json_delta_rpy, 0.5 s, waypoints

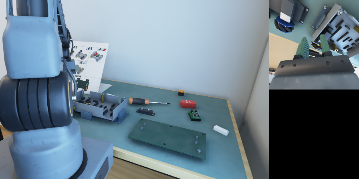R 396 203 116, 0 0 -100, 57 -82 0, 33. Base. Camera -190 -256 362, 91 23 -35, 26 -97 3

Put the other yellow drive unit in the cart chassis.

{"arm": {"position": {"x": 8.0, "y": 38.2, "z": 5.5}, "rotation": {"roll": 0.2, "pitch": 0.0, "yaw": 32.0}}, "base": {"forward": 0.2, "left": 0.0, "turn_left": 0.0}}
